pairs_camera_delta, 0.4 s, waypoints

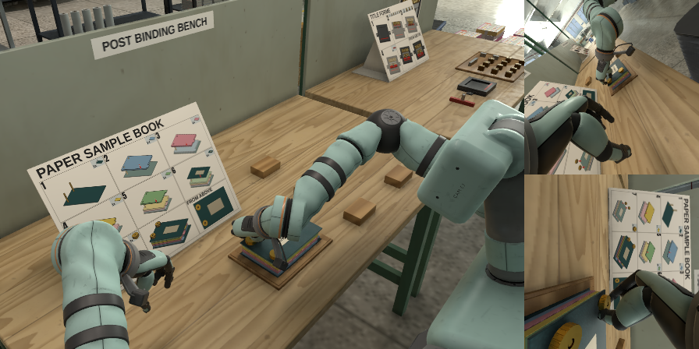R -23 141 973, 15 38 91, -96 -17 23, 7, tips 13 26 104, 13 53 105, 5 38 53. L -179 204 746, -1 83 55, -44 49 -75, 29, tips 12 -11 105, 13 -67 105, 5 -37 62. Base. Camera 711, 1 -84 -55

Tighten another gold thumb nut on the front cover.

R: position x=+0 y=-1 z=+0 rotation rx=+0.1 ry=-0.1 rz=-0.1 grip=-7 thumb thumb_x=+9 thumb_y=+33 thumb_z=-17 index index_x=+7 index_y=-33 index_z=-18 middle middle_x=+0 middle_y=+0 middle_z=+0 | L: position x=+0 y=+0 z=+0 grip=+1 thumb thumb_x=+0 thumb_y=+0 thumb_z=+0 index index_x=+0 index_y=+0 index_z=+0 middle middle_x=+0 middle_y=+0 middle_z=-1 | base forward=+0 left=+0 turn_left=+0.0
